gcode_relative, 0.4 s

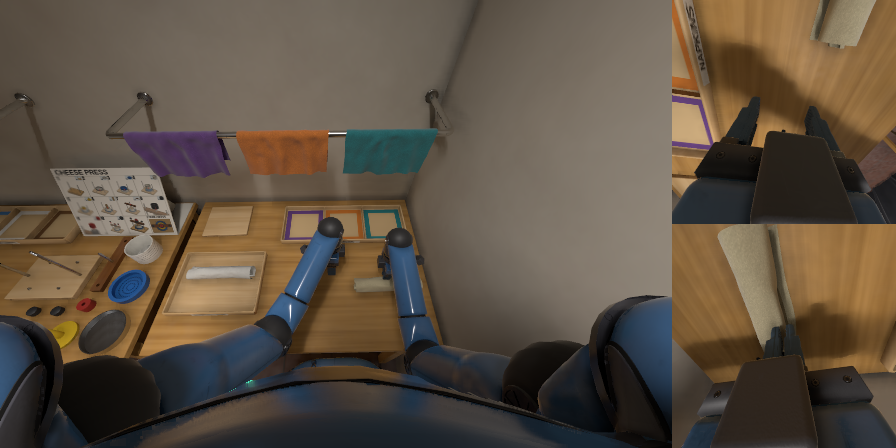R 450 -204 56, -7 0 -100, 100 -3 -7, 8. L 489 2 85, 0 0 -100, -100 3 0, 66. Base. Camera 103 -2 857, 59 -2 -80, -3 -100 0

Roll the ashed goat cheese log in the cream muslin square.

T1 G91 G1 X-3.7 Y-0.1 Z9.5 A0.0 B-0.8 C0.0 S11.0
